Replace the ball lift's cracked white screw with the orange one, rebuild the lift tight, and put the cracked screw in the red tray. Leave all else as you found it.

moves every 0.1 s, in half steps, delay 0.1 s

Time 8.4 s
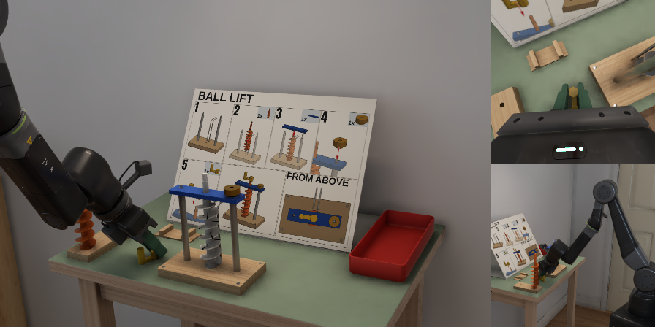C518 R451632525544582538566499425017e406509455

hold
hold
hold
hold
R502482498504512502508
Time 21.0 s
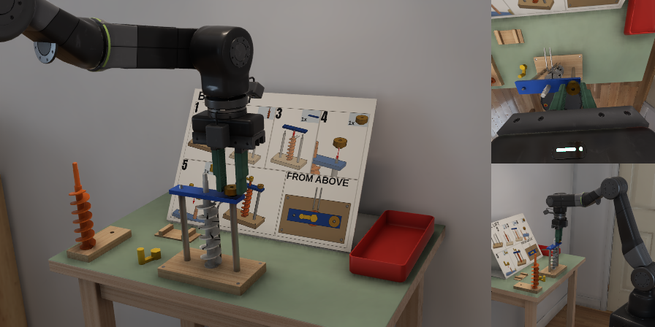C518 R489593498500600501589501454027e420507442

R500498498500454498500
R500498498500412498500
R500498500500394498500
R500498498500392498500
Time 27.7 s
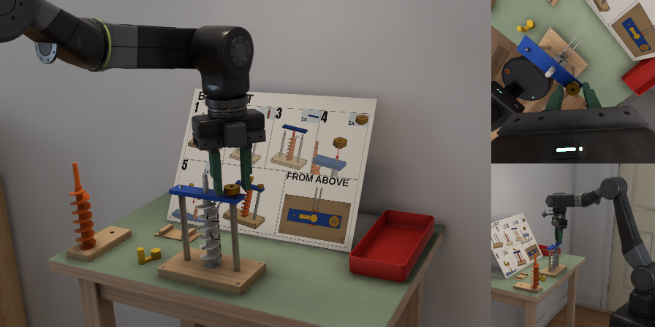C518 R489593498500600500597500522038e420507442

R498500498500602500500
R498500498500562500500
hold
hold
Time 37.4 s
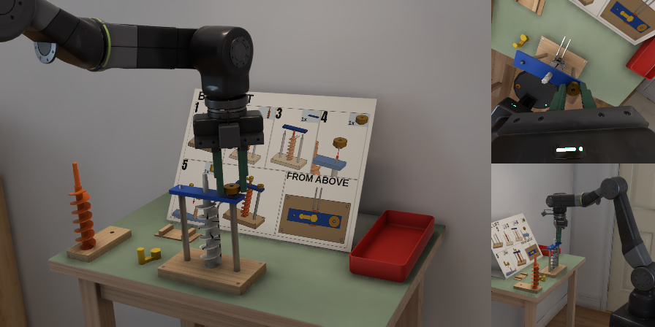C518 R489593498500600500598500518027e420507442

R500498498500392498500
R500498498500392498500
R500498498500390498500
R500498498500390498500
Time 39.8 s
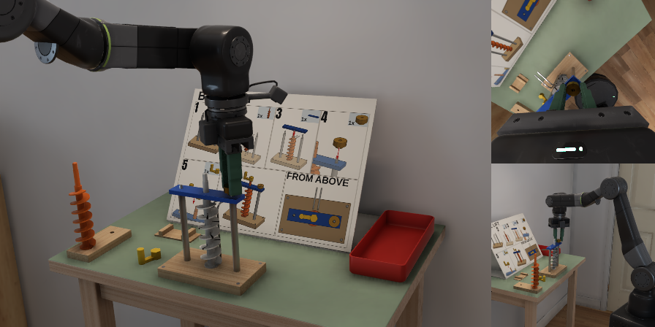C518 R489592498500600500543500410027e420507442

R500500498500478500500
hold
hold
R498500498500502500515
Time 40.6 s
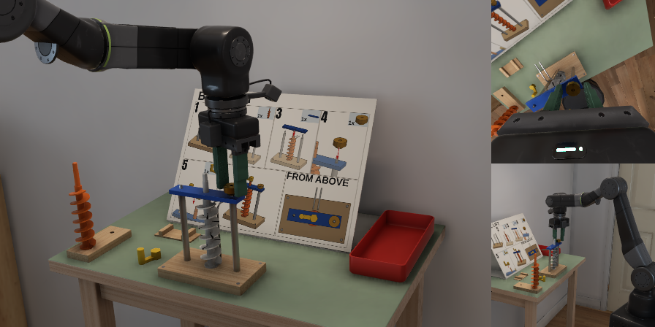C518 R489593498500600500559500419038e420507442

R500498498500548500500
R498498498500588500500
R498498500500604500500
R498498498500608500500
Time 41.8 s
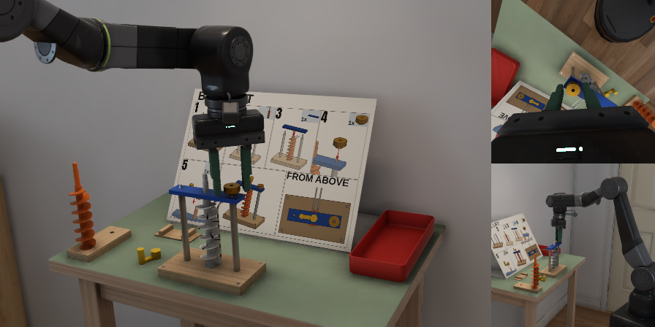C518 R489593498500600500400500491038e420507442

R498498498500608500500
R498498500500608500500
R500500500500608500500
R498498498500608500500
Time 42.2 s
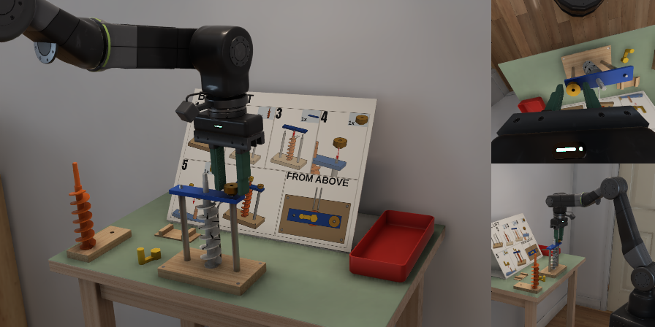C518 R489593498500600500426500567038e420507442

R498498498500610500500
R498498498502610500500
R500500498502608500500
R500498498500608502500
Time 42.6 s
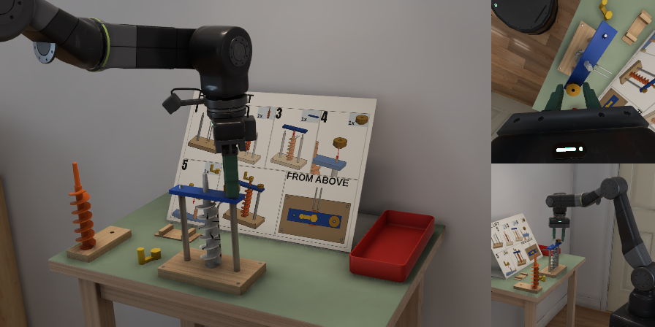C518 R489593498500600500501500600038e420507442

R498498500500608502500
R498498498500608500500
R498498498500608500500
R500500498500608500500
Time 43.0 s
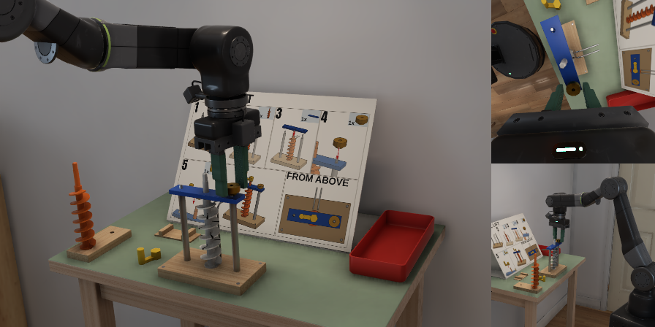C518 R489592498500600500574500567038e420507442

R500500500500608500500
R498498498500608500500
R498498498500610500500
R498498498500602500500
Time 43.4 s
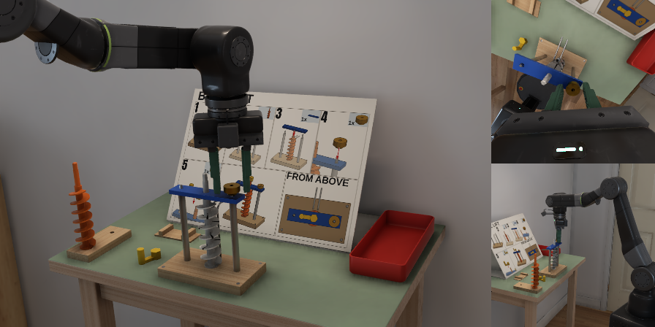C518 R489592498500600500600500491038e420507442

R500500500500562500500
hold
R498498498
R498498498502500500462
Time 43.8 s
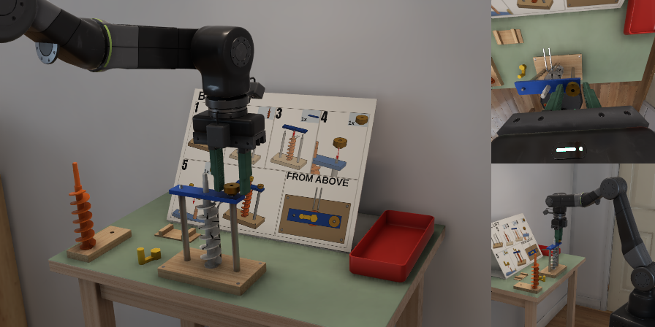C518 R489593498500600500589500454038e420507442

hold
hold
hold
hold
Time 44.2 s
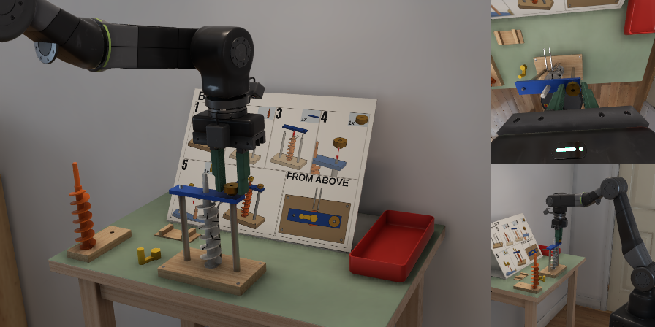C518 R489593498499600501589501454027e420507442

hold
R500498498500494498500
R500498498500456498500
R500498498500416500500
R500498498500400500500
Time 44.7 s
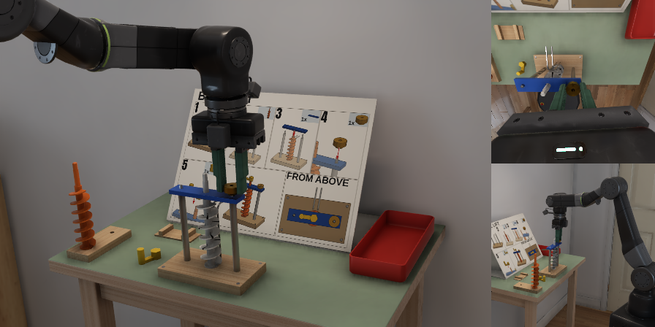C518 R489593498500600500594500467026e420507442

R500498498500398498500
R498498498500396498500
R498498498500396498500
R498498498500396500500
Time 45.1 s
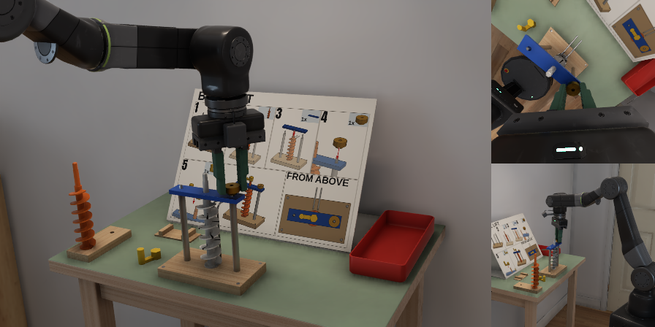C518 R489593498500600500590500543026e420507442

R498498498500396500500
R498498498500396500500
R498498498500396500500
R498498498500396498500
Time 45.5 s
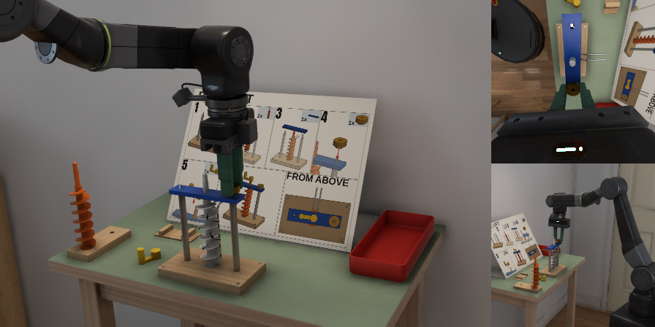C518 R489593498500600500532500595025e420507442

R498498498500398498500
R498498498500398500500
R498498498500396500500
R498498498500396500500
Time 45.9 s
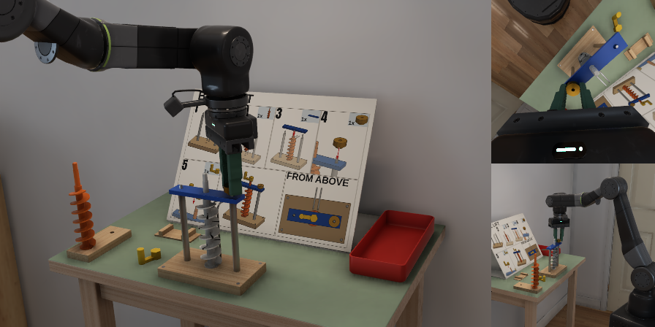C518 R489593498500600500456500590025e420507442

R498500498500396500500
R498500496500396498500
R498500496500396498500
R498500496500396500500
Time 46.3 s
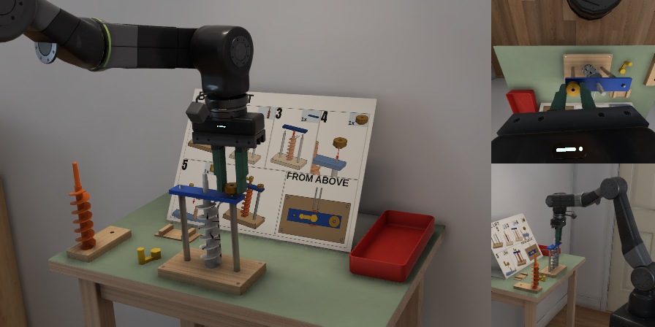C518 R489592498500600500405500531025e420507442

R498500496500396500500
R500500498500396498500
R500500498500398498500
R500500498500398500500
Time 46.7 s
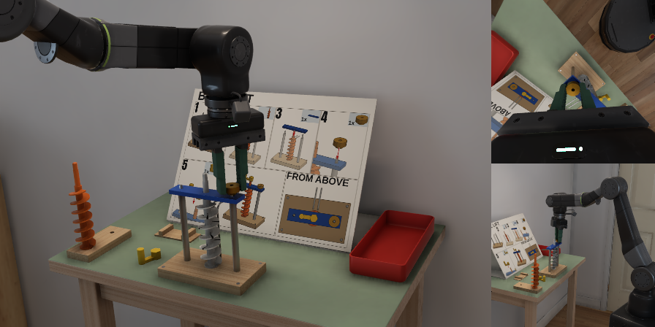C518 R489592498500600500411500454025e420507442

R500500498500396500500
R500500498500396498500
R500500498500396498500
R500500498500396500500
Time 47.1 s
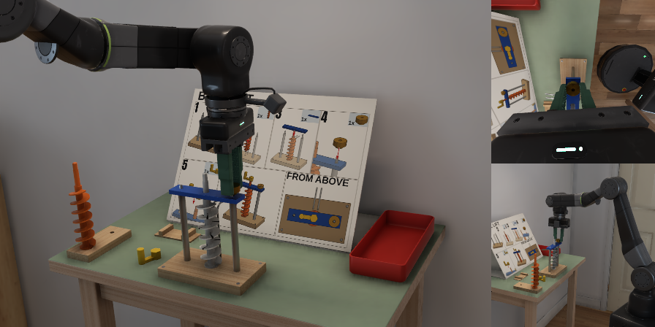C518 R489592498500600500470500404025e420507442

R500500498500404500500
R500500498502442498500
R500500498502480498500
hold
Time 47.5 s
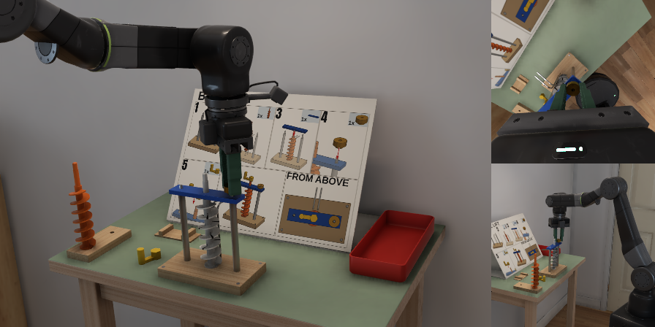C518 R489592498500600500534500406025e420507442

hold
R500498498
R500494498
R500490498
R500486498
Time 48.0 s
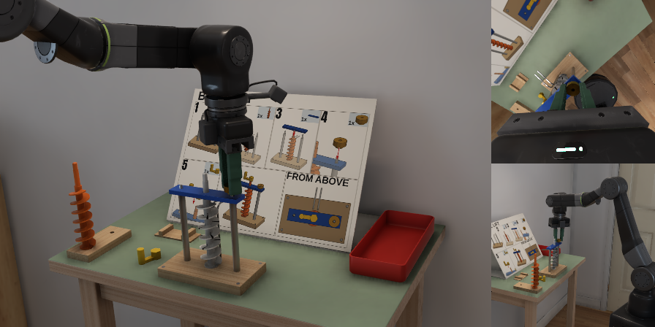C518 R489592498500600500536500407025e420507442

R498486498500500500500
R498486498
R500488498
hold
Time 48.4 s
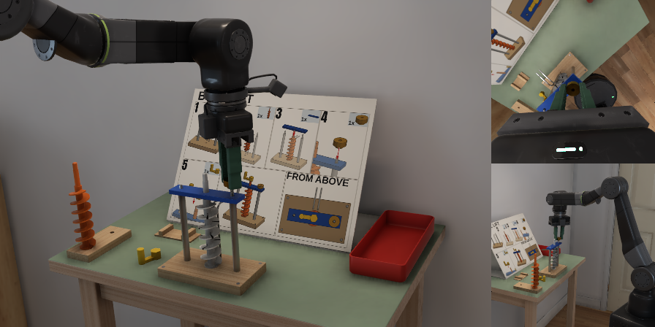C518 R489589498500600500536500407025e419507441

hold
R498498500
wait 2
R510484497500502500500
R524476497
R548500495500506500500
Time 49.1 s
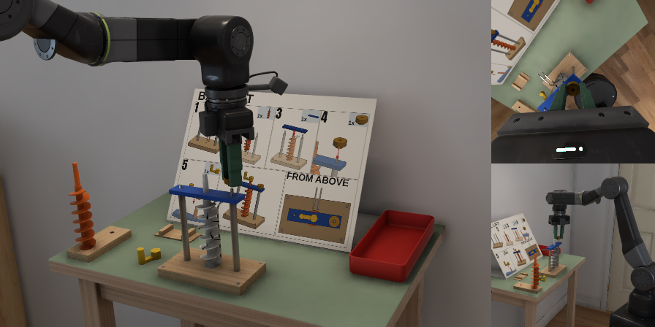C518 R490588498500600500535500406025e420507441

R570532494500508500500
R576556494500508500500
R570568492500508498500
R556578495500506498500
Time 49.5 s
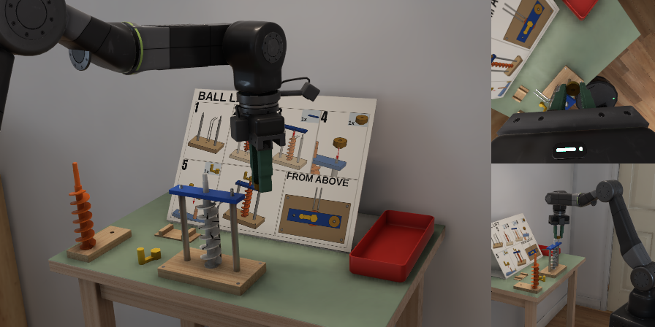C518 R503593497499600500530500405025e430513446

R542586496502506498500
R530592496
R520594497500502500500
R510584499
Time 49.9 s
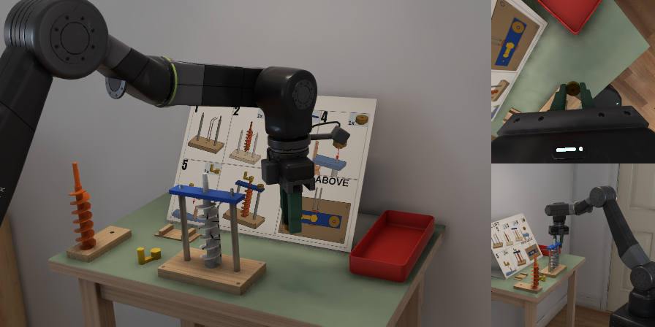C518 R514613496500600500526500404025e440521451

R504568500
R500548498
R500534498
R500522500
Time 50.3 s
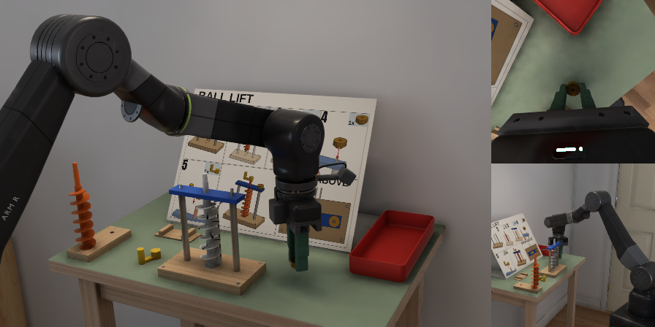C518 R515629496499600500526500403025e445527454

R498518498
R498510498
hold
hold
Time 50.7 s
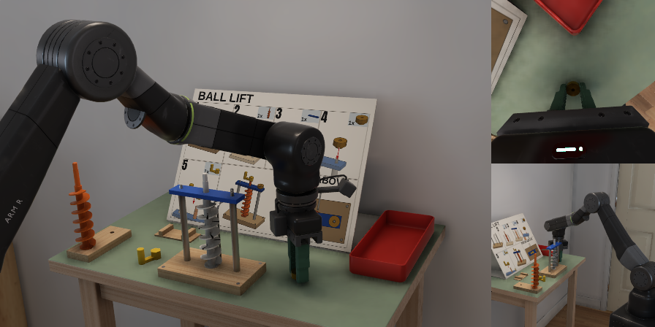C518 R516633496500600500526500403025e446529455

R498500500500500500519
hold
hold
hold
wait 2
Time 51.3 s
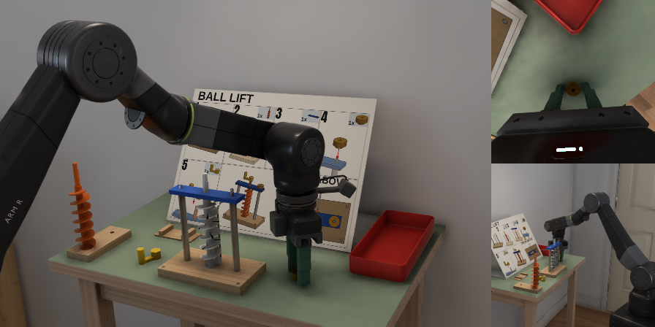C518 R516633496499600500526500403044e446529455

hold
hold
R500476498500506496500
R498454498500512492500
R494430500499518490500
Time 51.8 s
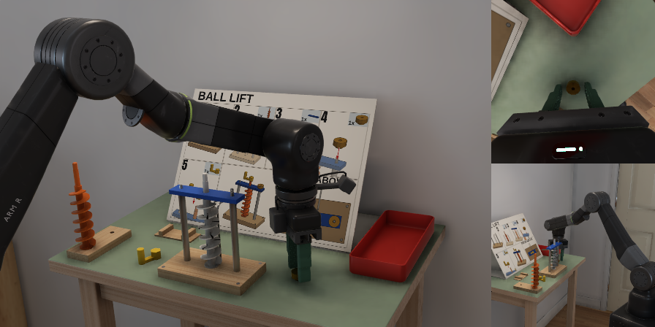C518 R516630496501600500523499403044e445528455

R490414503499522486500
R482406503499526484500
R472406504497528484500
R462410506497528484500
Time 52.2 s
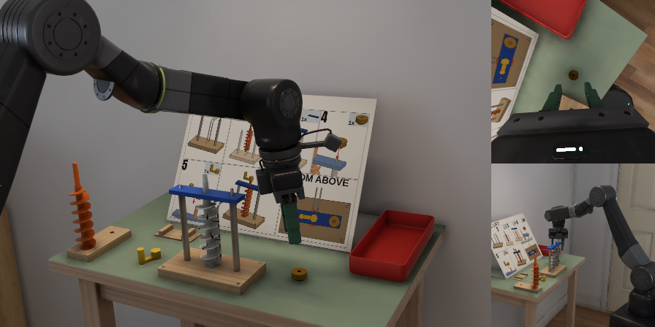C518 R513611497512599498505497400044e436519451

R454414508497528484500
R442422509497528484500
R435430512497526486500
R427438514499526486500
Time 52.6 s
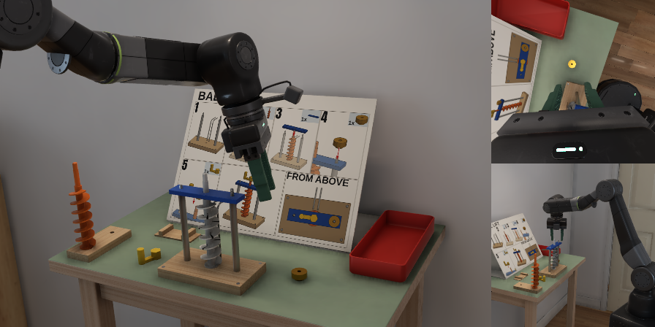C518 R502593499523597492483496402044e423510446

R423444514499526484500
R421452512497528484500
R427464512497528486500
R448488509499524488500
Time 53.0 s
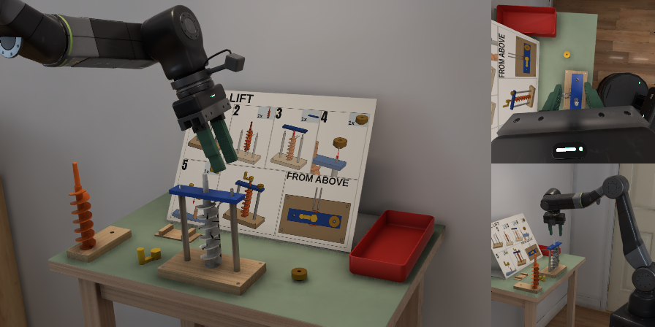C518 R485582502532593485463498407044e410504442

R470510502499518490500
R488510499500510494500
R496502498
hold
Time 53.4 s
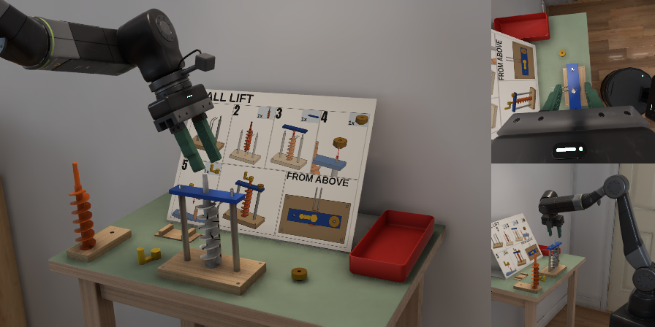C518 R479582503537591481452501412044e406504443

hold
R500514498
R498530498
R498540498
R498542498
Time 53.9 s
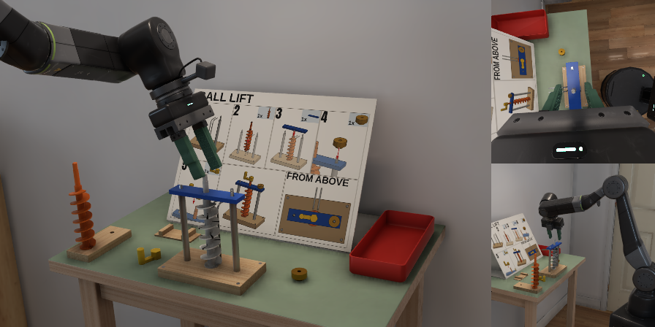C518 R479587503536591481452500412044e407504444

R500536498
R500528498
R500524498
R498520498
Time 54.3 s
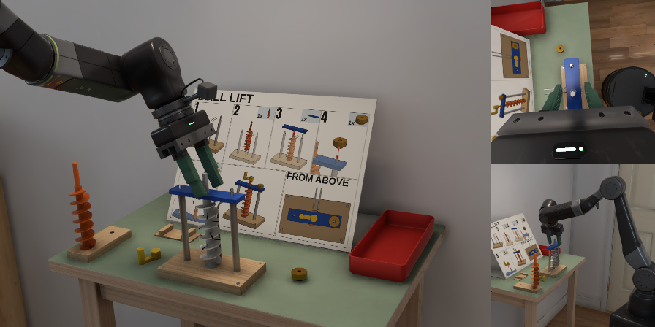C518 R479595503536591481452500412044e408505446

R498510498
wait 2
R500498498500500500460
R500500498500500500460
R500500498500500500460
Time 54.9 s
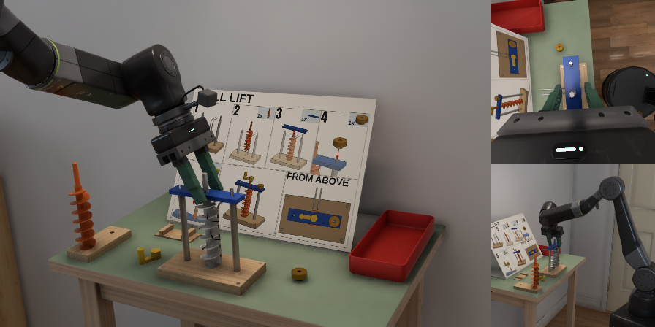C518 R479597503536591481452500412044e408506447

hold
R498498498500500500460
hold
hold
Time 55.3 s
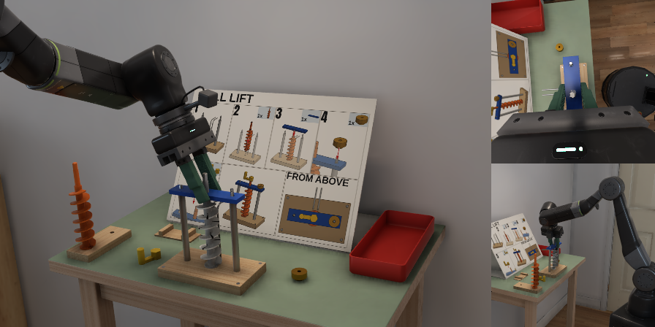C518 R479597503536591481452500412029e408506447

hold
R500498498
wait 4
R500488498
R500476498
R498468498
R498466498
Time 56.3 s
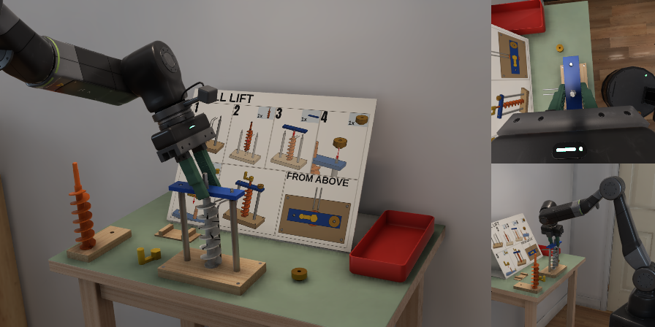C518 R479595503536591481453500412029e408506446

R500464498
R500460498
R500464498
R498470498
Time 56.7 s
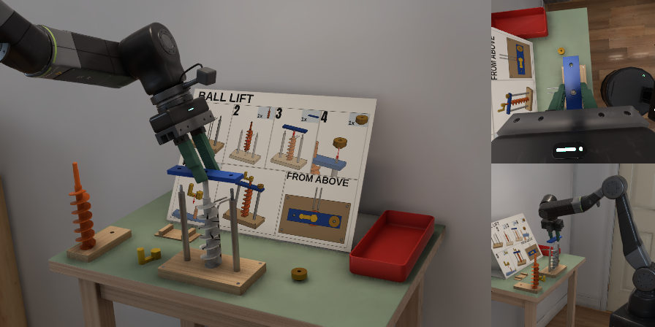C518 R479587503536591481453500412029e407504444

R498484498
hold
R500498498
hold
R498496500
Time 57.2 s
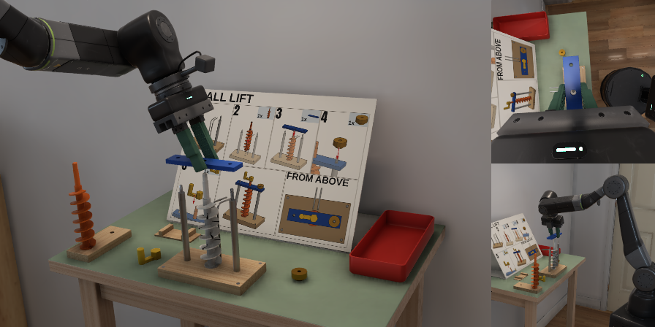C518 R479583503536591481452500412029e406504443

R491494515
R482494533
R471508558
R462524576
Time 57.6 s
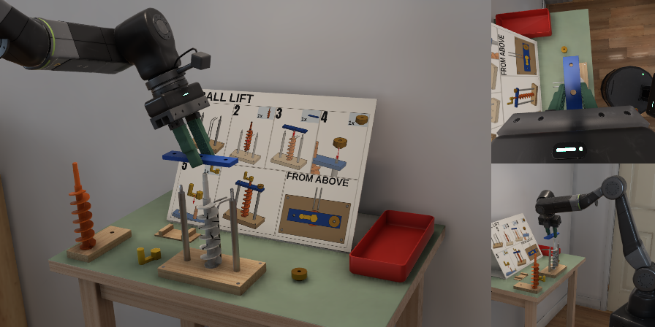C518 R477582509536591481452500412029e406505445

R459536584
R459542584
R460548580
R462554576
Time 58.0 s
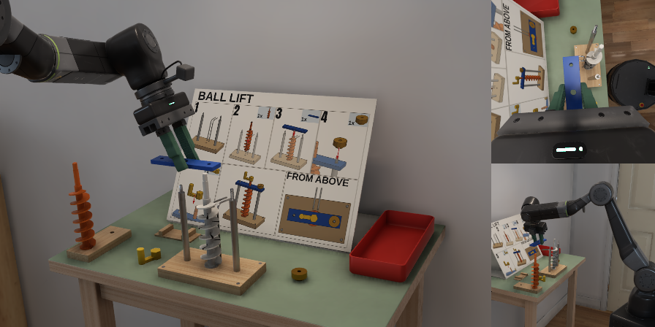C518 R468591528536591480452500412029e406512459

R466566568
R471576560
R476586545
R482590533
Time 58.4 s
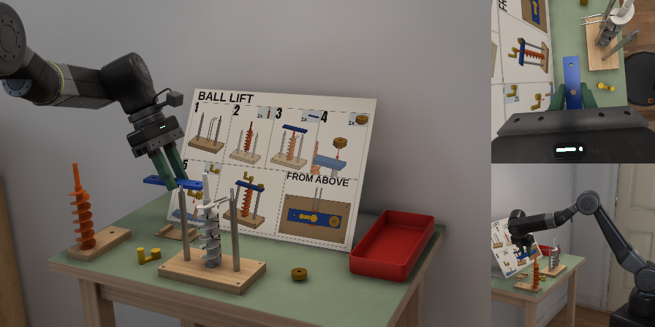C518 R461607543537591480452500412029e404522473

R489586521
R495576510
R498554502
R500536498
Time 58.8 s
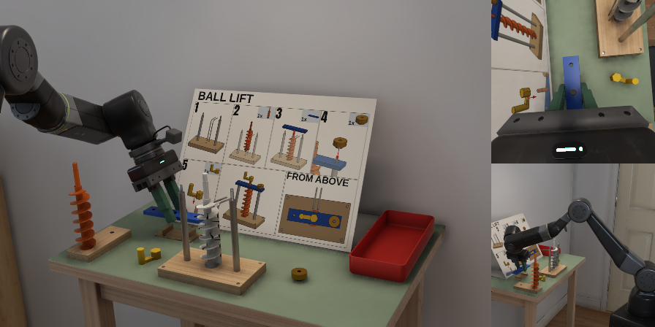C518 R458625547536591480452500412029e405531482

R500524496500502502500
R500520498
R500510498500500500500
hold
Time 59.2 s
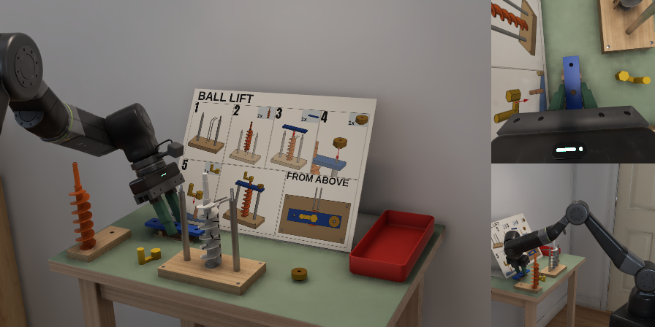C518 R458631547536591480452499412029e405534484

hold
hold
hold
R500498498500500500515
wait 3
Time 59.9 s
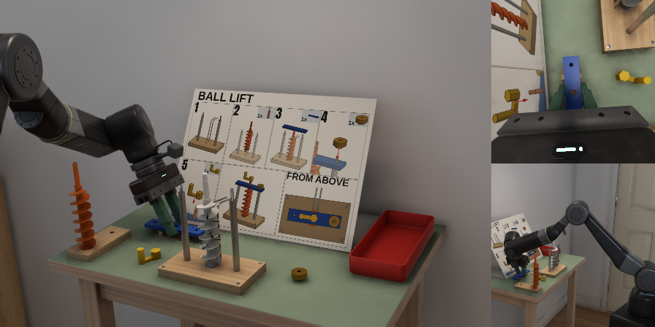C518 R458631547536591480452500412029e405534484

hold
hold
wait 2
R502476496500498496488
R504452494498496494500
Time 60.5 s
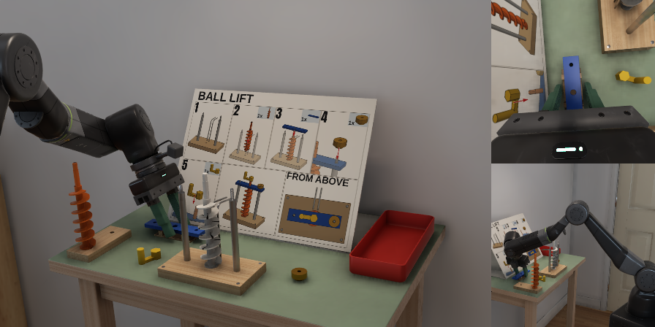C518 R458631547536591480452500412044e405534484

R505426488497494490500
R511410481495492486500
R514402471495492486500
R520404461493490486500
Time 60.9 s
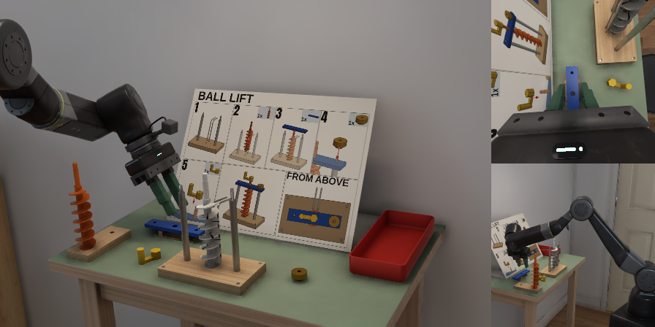C518 R460616545543588480456501410032e403527479

R525410449493490484500
R531418438493492484500
R534428428495492484500
R536436422495490484500
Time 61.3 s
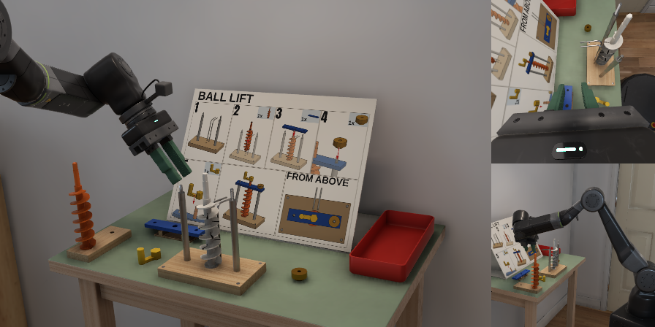C518 R465597535554581479463501407032e401517467

R538442418493490484500
R539448414493492484500
R538458416495492484500
R536468420495492484500
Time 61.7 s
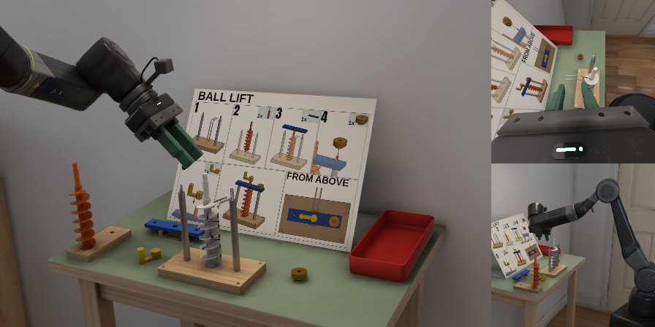C518 R473584517565573480470501405032e401507451

R525490443493492488500
R514508465495494490500
R507510484
hold
